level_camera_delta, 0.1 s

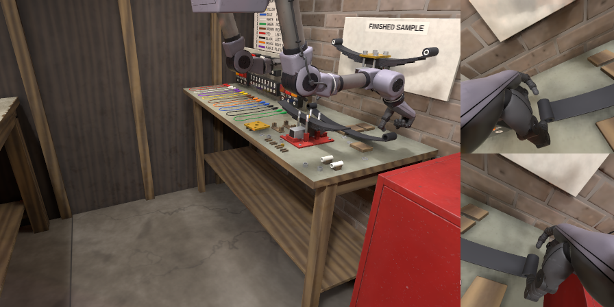R 601 403 1090, -7 99 15, 96 2 28, 36, tips 15 11 114, 24 82 114, 5 43 75, -11 40 66, -27 38 59. L 405 403 1525, 7 98 -16, -85 -3 -53, 36, tips 16 -12 113, 24 -81 114, 5 -43 74, -11 -40 66, -27 -38 60. Base. Camera 1353, 0 41 91, 100 1 0

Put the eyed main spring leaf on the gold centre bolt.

R500504499500501500500t500500500i500500501m500500500r500500500l500500500 L501504500500500500501t500500500i500500500m500500500r500500499l500500500 B500500500
